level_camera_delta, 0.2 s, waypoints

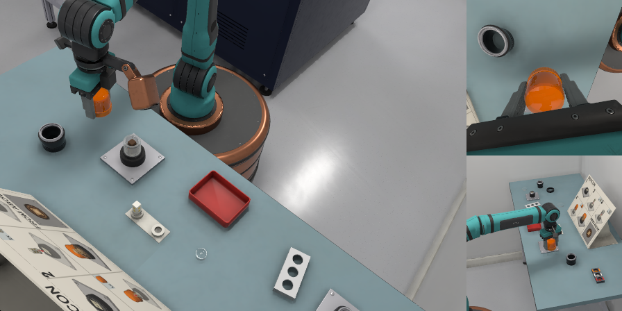R -204 750 697, 0 100 0, 34 0 94, 56. Camera 854, 12 78 61, 99 -15 0

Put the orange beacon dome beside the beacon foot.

R500545505500534500494
